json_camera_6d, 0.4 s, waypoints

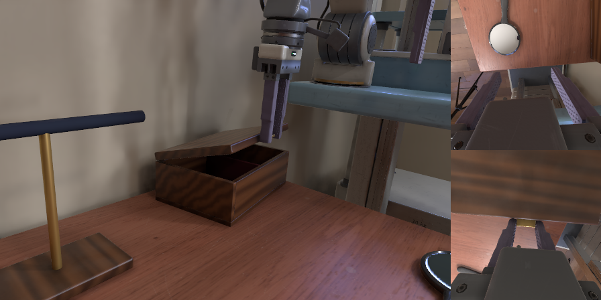R 76 -28 544, -8 95 29, 52 -21 83, 30. L 276 -111 388, -6 96 28, -74 -23 63, 80. Camera 249, 6 -96 -28
{"right": {"position": [0.076, -0.028, 0.544], "rotation": [-0.849, -0.219, 0.481, 0.522, -0.212, 0.826], "gripper": 0.030}, "left": {"position": [0.276, -0.111, 0.388], "rotation": [-0.666, 0.172, -0.726, -0.743, -0.232, 0.627], "gripper": 0.080}}

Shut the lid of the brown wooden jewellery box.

{"right": {"position": [0.080, 0.010, 0.551], "rotation": [-0.850, -0.200, 0.487, 0.522, -0.212, 0.826], "gripper": 0.027}, "left": {"position": [0.276, -0.111, 0.388], "rotation": [-0.666, 0.172, -0.726, -0.743, -0.233, 0.627], "gripper": 0.080}}
